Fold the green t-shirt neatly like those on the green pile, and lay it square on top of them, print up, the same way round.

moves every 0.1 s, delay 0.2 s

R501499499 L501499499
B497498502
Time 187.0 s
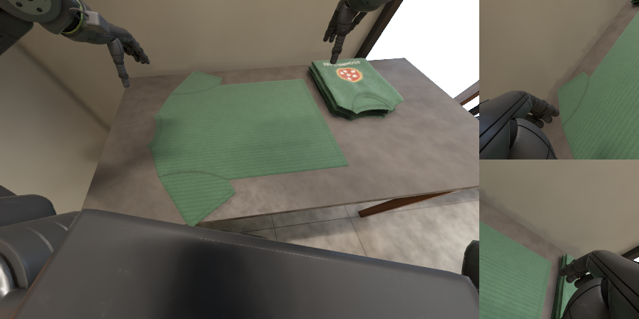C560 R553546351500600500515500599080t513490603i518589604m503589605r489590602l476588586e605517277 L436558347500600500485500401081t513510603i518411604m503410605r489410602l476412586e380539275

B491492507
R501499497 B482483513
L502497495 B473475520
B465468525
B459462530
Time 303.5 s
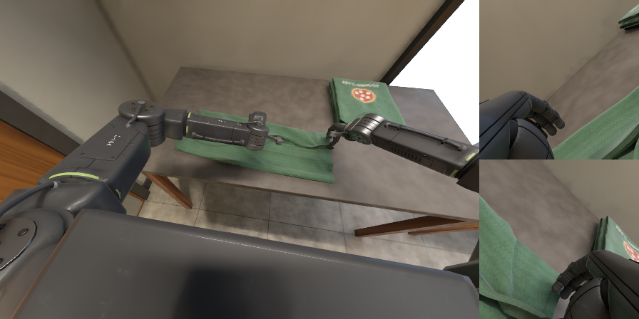C560 R594633352499600499515501599032t513517604i517562606m503562605r489563602l477564592e620561265 L522625361506592538486539409045t513489604i518432605m503432605r490431602l477429592e442574317

R504490514508500498500 L520506488509501498500e520521491
R504490513508500499500 L520505489509501499500e514540480
R504490512508500499500e498499504 L517505491508500499500e511544475
R503490511507500499500 L513505493507499499500e511536478
R502492509506500499500 L510503494506500499500e510521485
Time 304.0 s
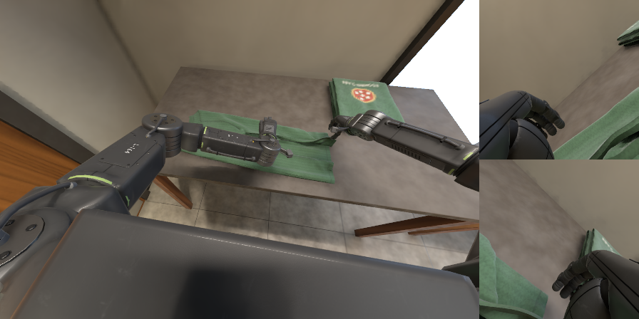C560 R596629358501600510515490598035t513516604i517563606m503563606r489564602l477565592e620561265 L532628357508586550486551415045t513489604i518432605m503432605r490431602l477429592e451583313

R501495506 L506502496504500499500
hold
L500500498
hold
hold
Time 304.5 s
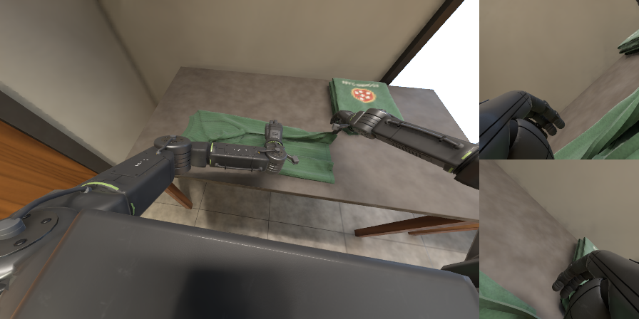C560 R598627363502598517515483597035t513516604i517563606m503563606r489564602l477565592e619561266 L537630355509582557487557419045t513489604i518432605m503432605r490431602l477429592e454593307

hold
hold
L498499500
hold
L498500500
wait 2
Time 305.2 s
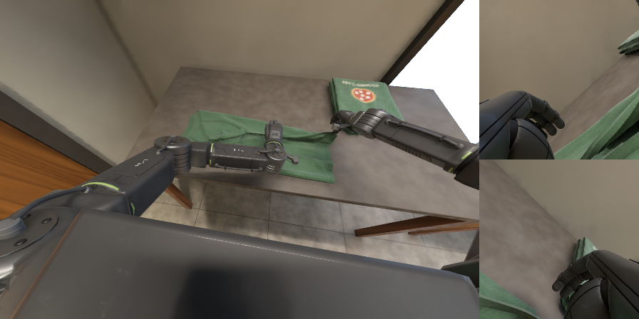C560 R598627363502598517515483597035t513516604i517563606m503563606r489564602l477565592e619561266 L537630355509582557487557419045t513489604i518432605m503432605r490431602l477429592e454594307

R500494500
R500489502
R501483504
R501480505
R501478505
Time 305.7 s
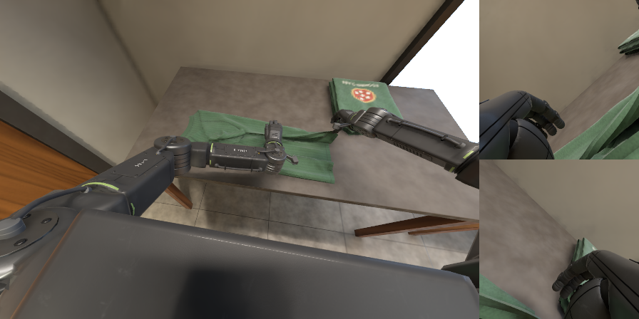C560 R598625363502598517515483597035t513516604i517563606m503563606r489564602l477565592e619560266 L536630355509582557487557419045t513489604i518432605m503432605r490431602l477429592e454594307

R501478506
R501480505
R501483504
R500489501
R499494500
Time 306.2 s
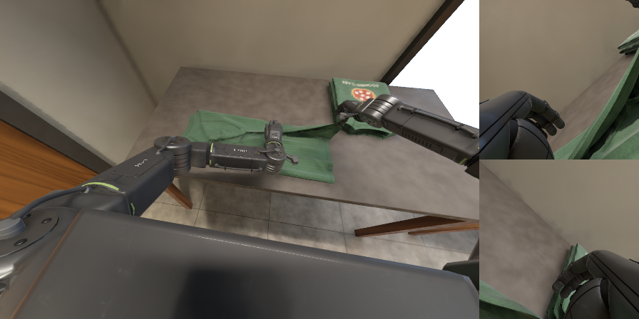C560 R599617366502598517515483597035t513516604i517563606m503563606r489564602l477565592e620557267 L536630355509582557487557419045t513489604i518432605m503432605r490431602l477429592e454594307

hold
hold
hold
hold
hold
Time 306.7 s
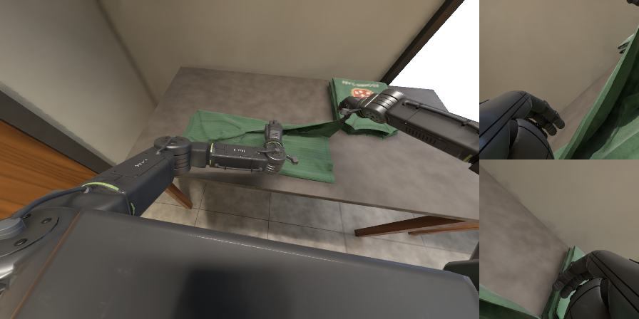C560 R599614366502598517515483597035t513515604i517563606m503563606r489564602l477565592e620556267 L537630355509582557487557419045t513489604i518432605m503432605r490431602l477429592e454594307

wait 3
L503501501
L508504503e510505495
L512507505
L514508506
L515508507
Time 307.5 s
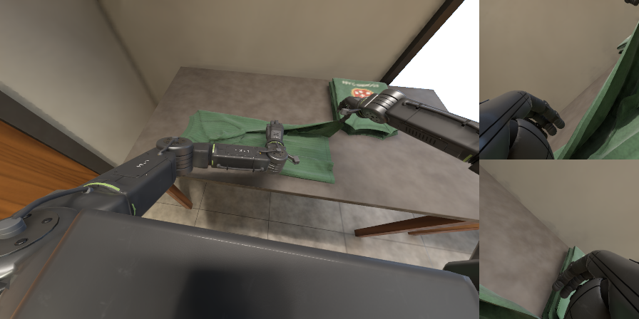C560 R599614366502598517515483597035t513515604i517563606m503563606r489564602l477565592e620556267 L538631356509582557487557419045t513489604i518432605m503432605r490431602l477429592e456594306

L514508509
L512507512
L510505514
L509502516
L506501517
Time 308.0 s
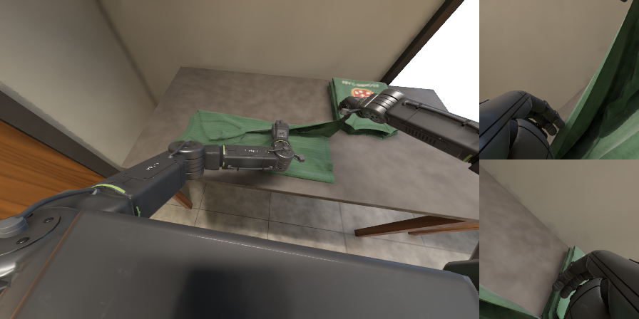C560 R599614366502598517515483597035t513515604i517563606m503563606r489564602l477565592e620556267 L545635361509582557487557419045t513489604i518432605m503432605r490431602l477429592e464595304

L504501518
L503500517
L501499516
L500499514
L499499509
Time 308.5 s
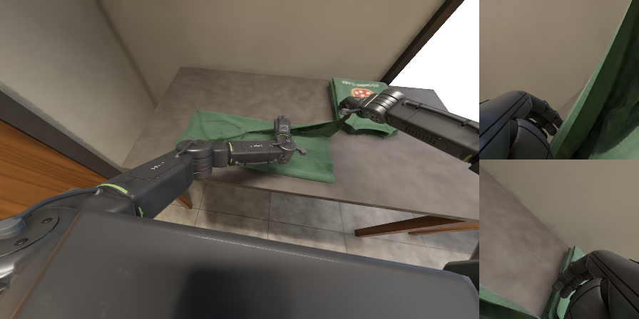C560 R599614366502598517515483597035t513515604i517563606m503563606r489564602l477565592e619556267 L548636369509582557487557419045t513489604i518432605m503432605r490431602l477429592e470593304

hold
hold
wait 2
Lt500496500i500503500m500502500r500503500l500501500
Lt500494500i500505500m500505500r500505500l500504500
Lt500494500i500505500r500505500
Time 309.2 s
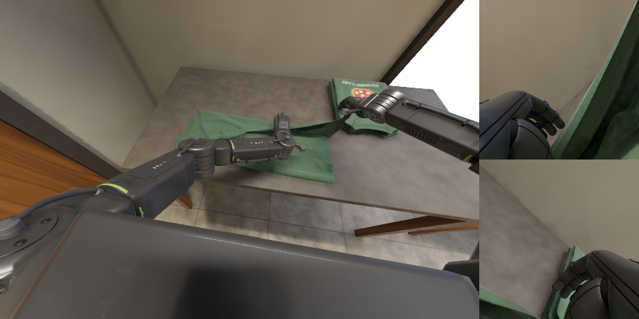C560 R599614366502598517515483597035t513515604i517563606m503563606r489564602l477565592e619556267 L548636372509582557487557419045t513489604i518432605m503432605r490432602l477429592e471592304

Lt500495500i500505500m500505500r500505500l500503500
Lt500496500i500506500m500504500r500505500l500503500
Lt500496500i500506500m500504500r500505500l500503500
Lt500496500i500506500m500504500r500505500l500503500
Lt500496500i500506500m500504500r500505500l500503500
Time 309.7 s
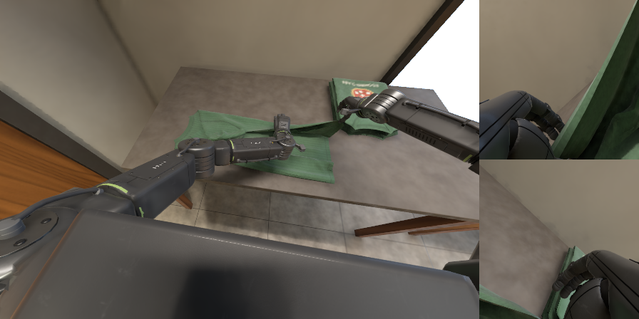C560 R599614366502598517515483597035t513515604i517563606m503563606r489564602l477565592e619556267 L548636372509582557487557419029t513481605i518441606m503439605r490440602l476435592e471592304

Lt500496500i500506500m500504500r500505500l500504500
Lt500496500i500506500m500504500r500505500l500504500
Lt500496500i500506500m500504500r500505500l501504500
Lt500495500i500506500m500504500r500505500l501505500
Lt500495500i500507500m500504500r500505500l500505500
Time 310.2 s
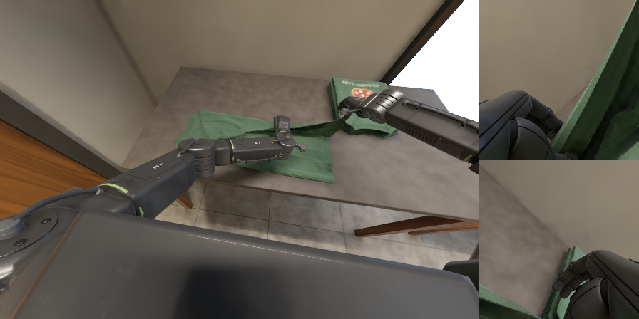C560 R599614366502598517515483597035t513515604i517563606m503563606r489564602l477565592e619556267 L548636372509582557487557419015t513476605i518450606m503445605r490448602l476441592e471592304

Lt500495500i500507499m500505500r500505500l500506500
Lt500495500i500507498m500505500r500505500l500506500
Lt500495500i500505498m500505500r500505500l500506500
Lt500493499m500505500r500505500l500506499
Lt500492499m500505500r500505500l500506499
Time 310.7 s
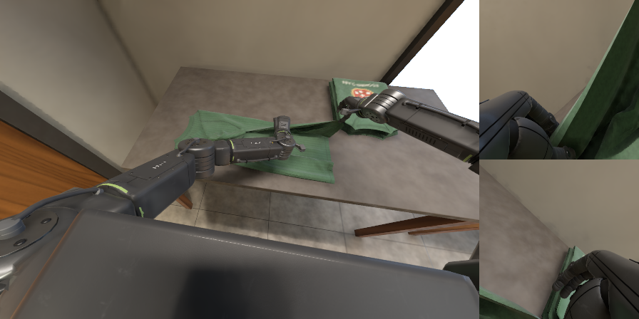C560 R599614366502598517515483597035t513515604i517563606m503563606r489564602l477565592e619556267 L548636372509582557487557419003t513470605i518458606m504453605r490455602l477449592e471592304

Lt500496499i499501500m500505500r500504500l500506500
Lt500497499m500505500l500505500
Lt500493498i499503499m500501499l501504500
Lt501485495i499507497m500502498
Lt502478492i499510496m500503497
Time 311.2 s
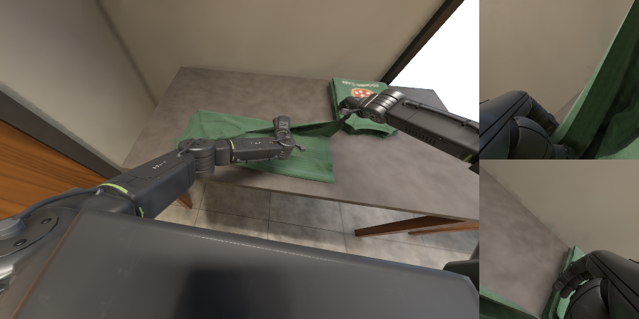C560 R599614366502598517515483597035t513515604i517563606m503563606r489564602l477565592e619556267 L548636372509582557487557419000t512469606i518456606m503459606r490461602l476458592e471592304

Lt502477491i499512495m500505497l500501500
hold
Lt503478491
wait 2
Le502497502
Rt499500501 L499499499e503489507
Le505481512
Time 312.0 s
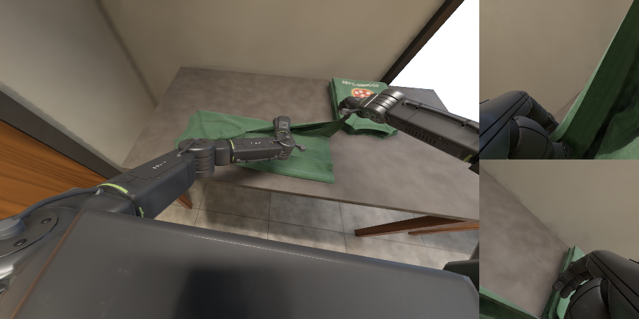C560 R599614366502598517515483597035t513515604i517563606m503563606r489564602l477565592e619556267 L548636372509582557487557419000t512466605i516455606m502458605r490462602l477460592e471592304

Le507474514
Le510471513
Le512470511
R499499500 L499497500e513472509
R499499504502500499500t500500499 L498493502499500500500
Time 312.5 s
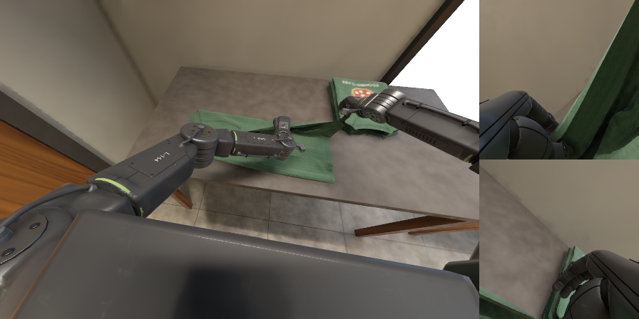C560 R599614366502598517515483597035t512515605i517563606m503563606r489564602l477565592e620556267 L548636372509582557487558419000t512466605i516455606m502458605r490462602l477460592e473584308

R498499509505500499500 L498489505
R498500513507500499500 L497486508498500500500
R499500516508500499500 L497484510498500501500
R500501517509500498500 L497483512498500501500
R500501519510500498500 L497484513498500501500
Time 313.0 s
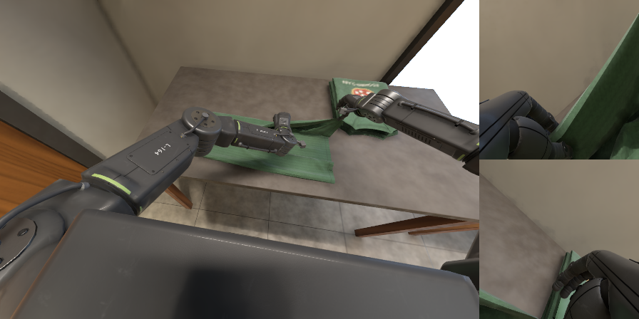C560 R599614370503597523515477596035t513515604i517563606m503563606r489564602l477565592e619557268 L547632374509582556487557419000t512466605i516455606m502458605r490462602l477460592e475575312

R499502520511500498500e490511511 L497487514498500500500
R500502521511500498500 L497490515498500500500
R499503522511500498500 L497494517497500500500
R500505522511500498500 L497497517497500500500
R499506522512500498500 L497498518497500500500
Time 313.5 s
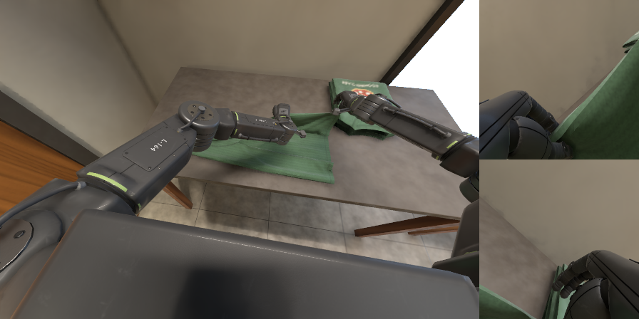C560 R599616380505593537514463592035t513515604i517563606m503563606r489564602l477565592e615562272 L547628381508584553487554417000t512466605i516455606m502458605r490462602l477460592e474572313

R498508521511500498500 L498498518498500500500
R498509519511501498500 L498500518498500500500
R499510518510501498500 L499501517498500500500
R500511516509500498500 L499503517498500500500
R499511515508500499500 L500504516498500500500
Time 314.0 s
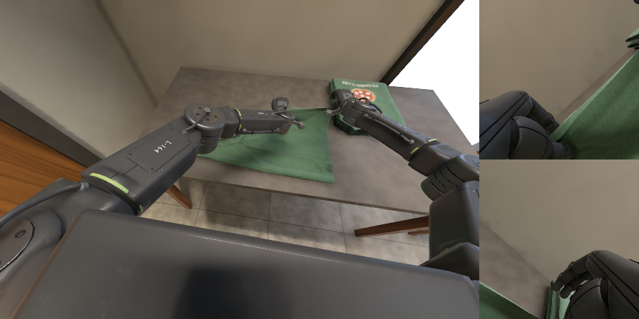C560 R599619390508586551513448585035t513515604i517563606m503563606r489564602l477565592e609571276 L546628389508587549486550414000t512466605i516455606m502458605r490462602l477460592e478572312

R499510513508500499500 L499503514e532510478
R499510510506501499500 L497503510499500500500e532510477
R499507505 Le523507483
hold
L497499497
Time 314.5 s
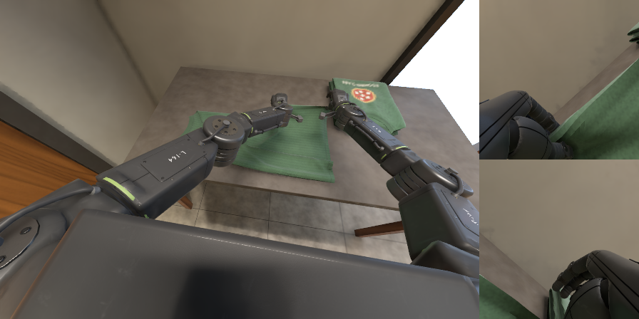C560 R599623397509579560512439579035t513515604i517563606m503563606r489564602l477565592e600581280 L546629396508588546486547413000t512467605i516455606m502458605r490462602l477460592e489575305

hold
hold
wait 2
R499497498
R499493495499500500500 L497496496
R499490491497500500500 L497493493501500500500
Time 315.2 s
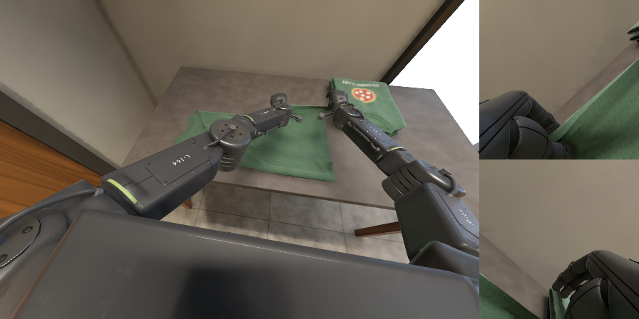C560 R599624397509579561513439578035t513515604i517563606m503563606r489564602l477565592e598583280 L546630396508588547486547413000t512466605i516455606m502458605r490462602l477460592e492576302

R498487488495500501500e518478497 L496492491502500500500
R497486485494499501500e519474496 L495491488503500500500e472500516
R498486483493499501500 L495492487503500499500e475503512
R498487481492500501500 L495491486503500499500e477504509
R497489478490500501500 L495494485503500499500e480505507
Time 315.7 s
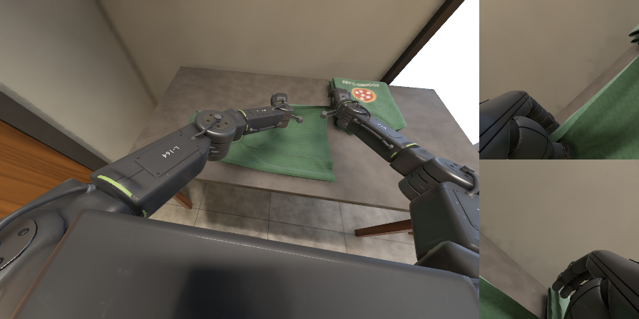C560 R599620394509582557513442581035t513515604i517563606m503563606r489564602l477565592e604577278 L546628394507587548486549414000t512466605i516455606m502458605r490462602l477460592e483574308

R496490477490500502500 L495495485503500499500e483506504
R496494475490500502500 L495497484504500499500e485508502
R496497474491500502500 L495498483e485510501
R496502472491499501500 L495501481504500499500e486513499
R495505471491499501500 L494503481504500499500e487513498
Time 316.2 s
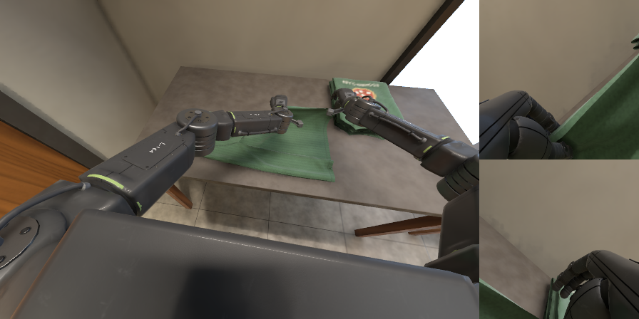C560 R598616385507589546514454587035t513515604i517563606m503563606r489564602l477565592e612566274 L544625388508585553487553416000t512466605i516455606m502458605r490462602l477460592e473576312

R495508470492500501500 L495505481504500499500
R495511470492500501500 L496506481503500499500
R495513471492500502500 L496506482503500500500
R496513474492500502500 L497507483503500500500
R496515478493500501500 L497507485503501500500
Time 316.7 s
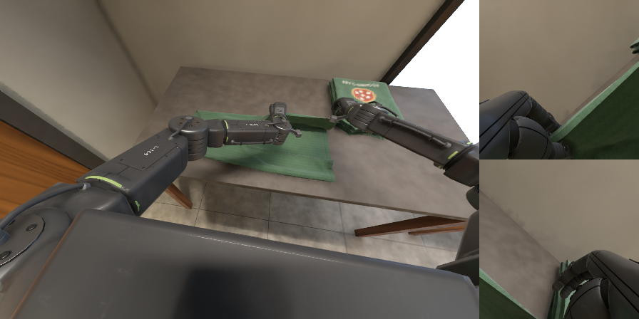C560 R597619372506594535515465593035t513515604i517563606m503563606r489564602l477565592e618563268 L543627381509581557488558420000t512466605i516455606m502458605r490462602l477460592e467581312

R496516481493499501500 L496509486503500499500
R496518483494500501500 L496511487503500499500
R496519485495500501500 L497512489
R496520486495500500500 L498512490502500500500
R497520488496500500500 L498512491502500500500
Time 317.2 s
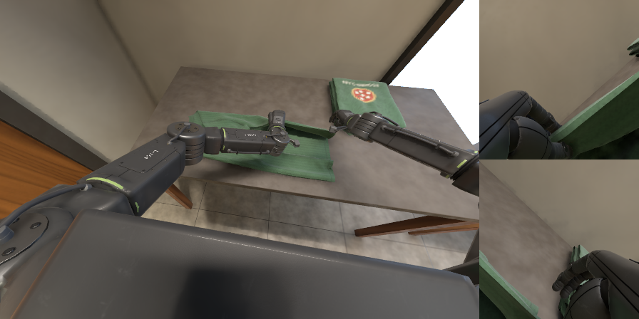C560 R595626362503597524515475596035t513515604i517563606m503563606r489564602l477565592e620563264 L542630374510579561488562422000t512466605i516455606m502458605r490462602l477460592e465585310

R497518490496500501500 L498511492
R498516492497500501500 L498509494501500499500
R498510495 L498505496
Rt500500501 L498502498501500500500
hold
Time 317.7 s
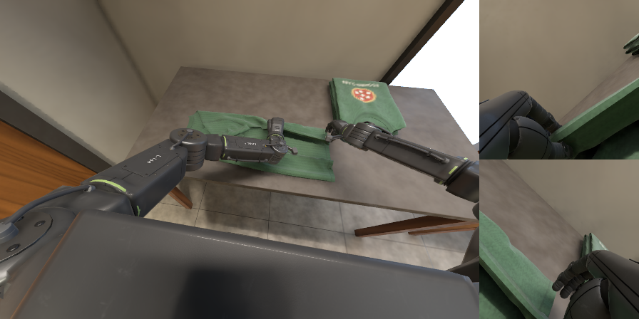C560 R594635357502598518515482597035t513515604i517563606m503563606r489564602l477565592e620566263 L541636371510577563488564424000t512466605i516455606m502458605r490462602l477460592e465589308

hold
Rt499500500
hold
R501499499 L499499498
R503499498
R505499497 L498499496e501497501
R506499496t499499499 L498499496
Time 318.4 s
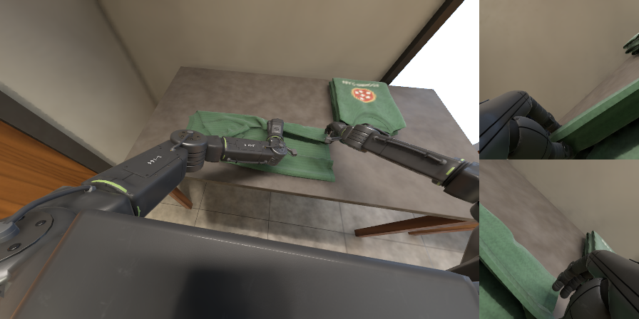C560 R594636357502598518515482597034t513516605i517563606m503563606r489564602l477565592e619566263 L541636371510577564488564424000t512466605i516455606m502458605r490462602l477460592e465589308

R508499496 L498499496
R508499496 L498499496
R509499496 L498499496
R509499496 L498499495
R509499496t497499500
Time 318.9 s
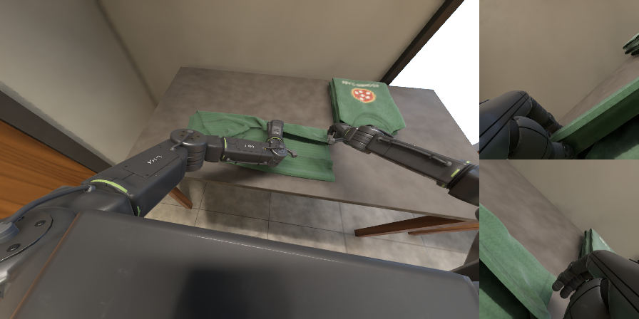C560 R598636356502598518515482597034t514516604i517563606m503563606r489564602l477565592e620566262 L541637369510576564488564424000t512466605i516455606m502458605r490462602l477460592e465589308

R509499496 L497499496
R508498496t495498500 L497500497
R507498496e501495500 L497500497
Rt494498500
Rt493498500
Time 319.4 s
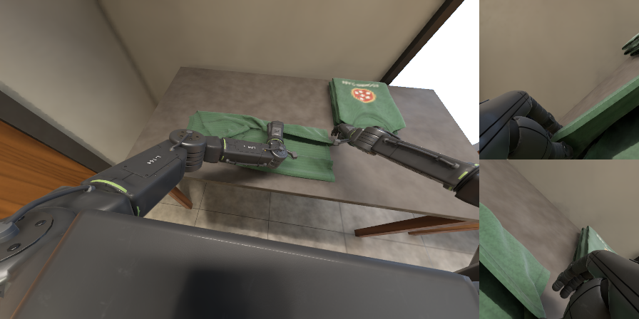C560 R601636355502598518515482597034t516516604i517563606m503563606r489564602l477565592e621565260 L541637368510576564488564424000t512466605i517455606m502458605r490462602l477460592e464589308

Rt492498500
Rt491498500
hold
Rt490498500
hold
R501499499500499499500
R500498500501495499500t490498499
R500497500502491499500
R500497500503487499500t490498499
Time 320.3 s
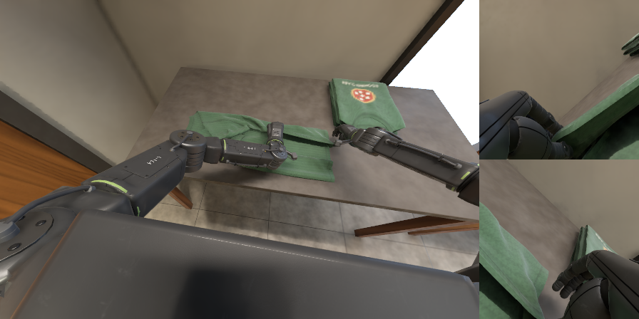C560 R602637354502598518515482597035t514515605i517563606m503563606r489564602l477565592e622564260 L541637367510576564488564424000t512466605i517455606m502458605r490462602l477460592e464590308

R500497499504484499500
R499498498505481500500
R499498497505479500500
R499498497505478501500t491497499
R500497497506478501500
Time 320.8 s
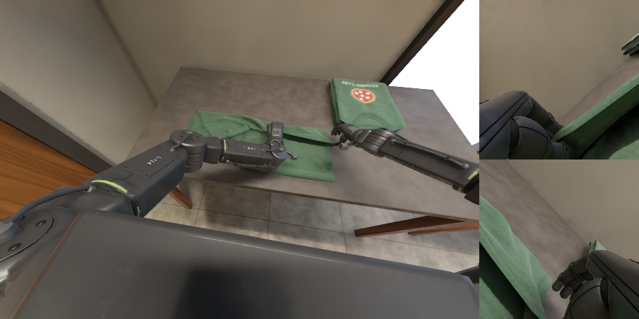C560 R602636355499597522496478597034t513516605i517563606m503563606r489564602l477565592e622563259 L541637367510576564488564424000t512466605i517455606m502458605r490462602l477460592e464590308

R501496498507477501500t491495499e493473521
R501496497506477501500e492481520
R500497496505476501500t492493500e492491517 Le499500501
R500497495504477502500e492500514
R501498495504477502500t493491500e492508512
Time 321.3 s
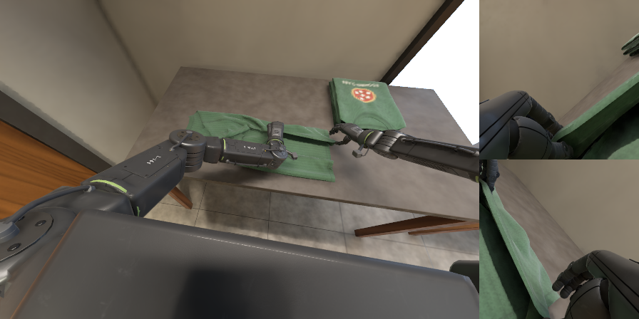C560 R601634354488595529465468588031t511519604i517563606m503563606r489564602l477565592e621553264 L541636367510577564488564424000t512466605i517455606m502458605r490462602l477460592e464589308

R501498495504478503500t493490500e492513511
R501498495503480503500e492516510
R501498495503482503500t494489500e492517510
R502499495503484502500t494488500e491517510
R502499496502486501500t495487500e491517509
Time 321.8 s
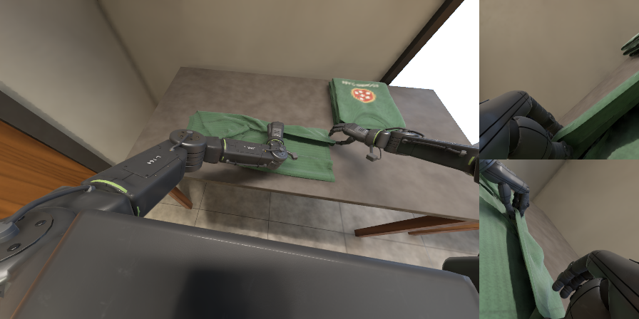C560 R600634353474592529440461569031t511519604i517563606m503563606r489564602l477565592e618556269 L541637367510577564488564424000t512466605i517455606m502458605r490462602l477460592e464589308

R501499497501491501500
Rt496486500
hold
Rt496485499
Rt496485499
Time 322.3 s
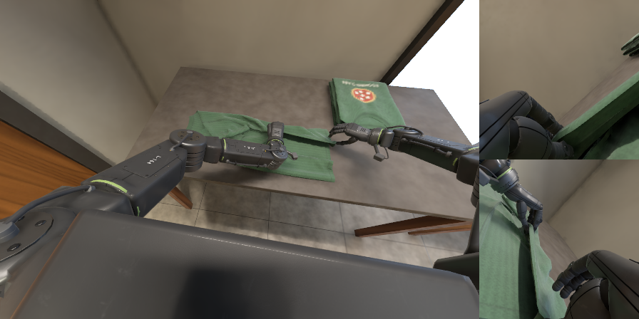C560 R600634352466590527430457557032t511518604i517563606m503563606r489564602l477565592e616562271 L541637367510577564488564424000t512466605i517455606m502458605r490462602l477460592e464589308

Rt496485499
hold
Rt496485500
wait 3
Rt496482498i500505500m500505500r500505500l500505500
Rt496475497i500510500m500511500r500510500l500511500
Rt495470495i500512500m500512500r500512500l500512499
Rt495472495
Rt494475494
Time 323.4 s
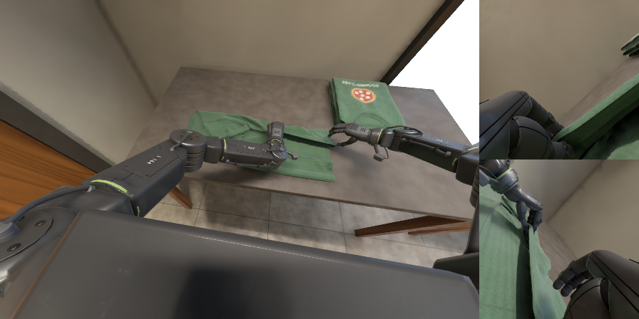C560 R600634352466590527430457557045t514510605i517568606m503568606r489569602l477571592e616562271 L541637367510577564488564424000t513466605i517455606m502458605r490462602l477460592e464589308

Rt494479494
Rt493482494
Rt493485495
Rt493488496
Rt493489496
hold
Rt493486496
Rt494486497
R503498497t494486497
R505498497
R507498497
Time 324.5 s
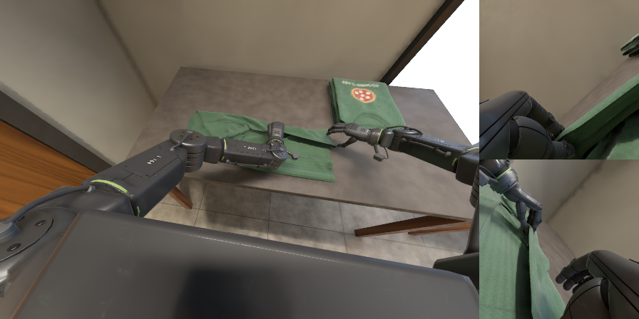C560 R600634352466590527430457557056t513507604i517576606m503576606r489577602l477577591e616562271 L542637367510577564488564424000t514466605i517454606m502458605r490462602l477460592e465589308

R509499497t494485497
R509499497
hold
R504498497
hold
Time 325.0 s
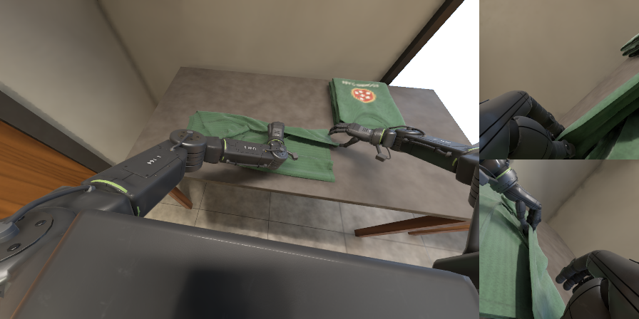C560 R602634352466590527430457557055t514509603i517576606m503576606r489577602l477577591e615562272 L542637367510577563488564424000t515466605i517454606m502458605r490462602l477460592e465589308

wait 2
R505498497
R508498496
R509498495
R509498495
R507498496t493483497
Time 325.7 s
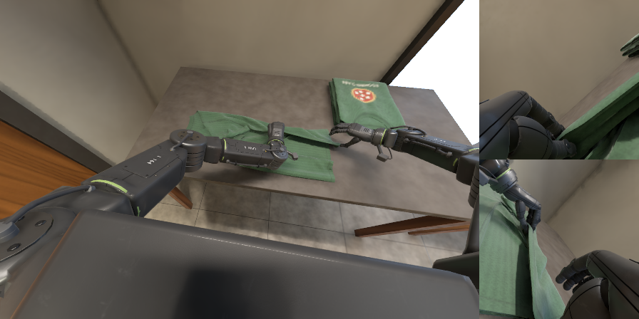C560 R603634352466590527430457557054t514509603i517576606m503576606r489577602l477577591e616562271 L542637367511577563488564424000t517466605i517454607m502459604r490462602l477460592e465589308

R505498497
hold
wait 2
R505498497
R507498496
R509498496
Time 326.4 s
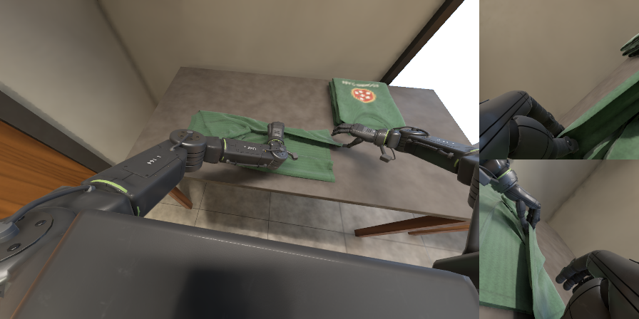C560 R605634351466590527430457557054t513509603i517576606m503576606r489577602l477577591e616563271 L542637367510577563488564424000t520465605i516454607m503461603r490462602l477460592e464589308

R509497496
R507497496t494483497
Rt494483497 Lm501501500
hold
hold
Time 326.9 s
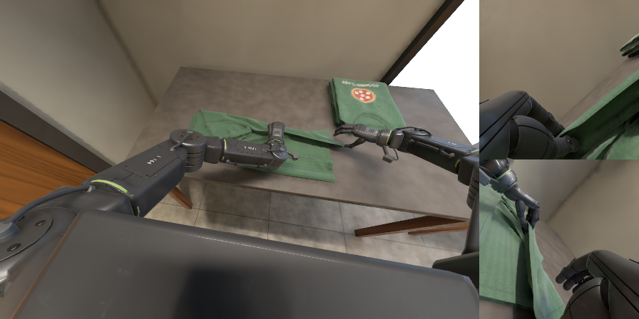C560 R607633351466590527430457557053t514510603i517576606m503576606r489577602l477577591e615563271 L542637367511577563487564424000t522464605i516453607m503462603r490462602l477460592e465589308

hold
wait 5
R501498498t493481497i500502500m500502500r500502500l500503499
R499497499t493475497i500508500m500508500r500508500l500507497
R497496500t493471496i500509500m500513500r500510500l500509496
R495495500t494471494i500508499
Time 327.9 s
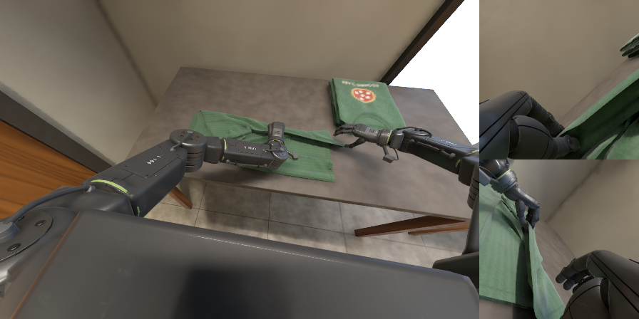C560 R606633351466590527430457557055t514510603i518578606m503578606r489578602l477579590e616563271 L542637367511577563487564424000t522464605i516453607m504461604r490462602l477460592e465589308

R494495500i500505498r500506500l499505497
R494495500i500503499
R495496500
R496497500t493480493
hold
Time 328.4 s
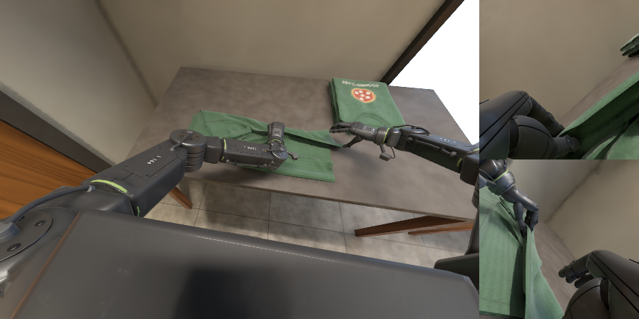C560 R603632352466590527430457557076t515500605i518588605m503589606r489590602l477586587e616562271 L542637367510577563487564424000t522464605i516453607m504461604r490462602l477460592e464589308

R500498499t496482494
Rt498482494
Rt499482494
Rt498482494
Rt497482494
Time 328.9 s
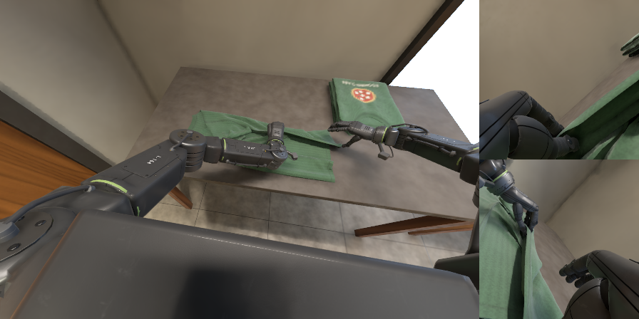C560 R602632352466590527430457557079t516498604i518589604m503589606r489590602l477586587e616561271 L541637367510577564488564424000t522464605i516453607m504461604r490462602l477460592e464589308

Rt497483494
hold
Rt496483494
Rt496483495
Rt497483495
Rl500501499
Rt496483494
Rt495482494
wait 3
Rt492495499
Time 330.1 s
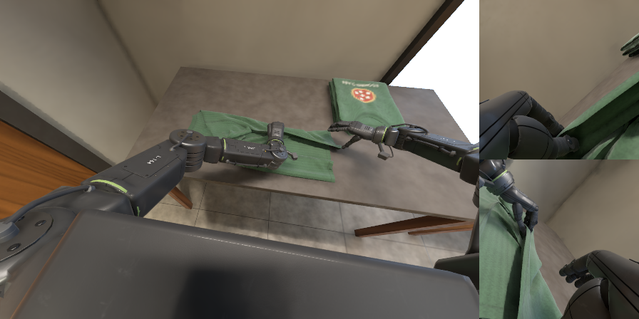C560 R602632352466590527430457557080t522495604i518589604m503589606r489590602l477585587e616561271 L541637367510577564488564424000t522464605i516453607m504461604r490462602l477460592e464589308

Ri499500500m500489500r500494501l499502499
Rt492493498i497500500m500465490r500472499l501488504
Ri496500500m501452470r502449478l504461499
Ri496500500m502465462r502455460l506449477
Ri498500500m501484472r504477458l504465460
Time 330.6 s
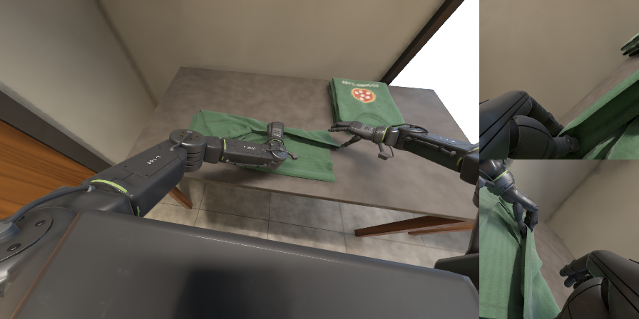C560 R602632352466590527430457557067t518501606i516589604m503573604r489579603l477582589e616561271 L541637367510577564488564424000t522464605i516453607m504461604r490462602l477460592e464589308

Rt495486496r501495479l503489467
Rt494484495m500498494r500499494l501500487
Rt493481494r500500496l501500495
Rt493479494r500500498l501500498
Rt492479493r500500498
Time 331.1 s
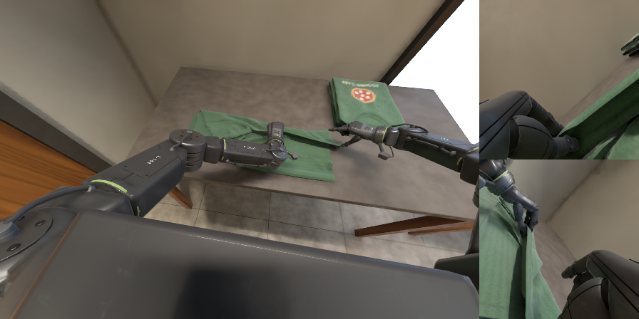C560 R602632352466590527430457557048t517502606i513589604m505537565r492534559l482532553e616561271 L541637367510577564488564424000t522464605i516453607m504461604r490462602l477460592e464589308

Rt492478492r500500499l500500499
Rt493478491
Rt493479491
Rt493480490l500501499
Rt493480490
hold
Rt493480490
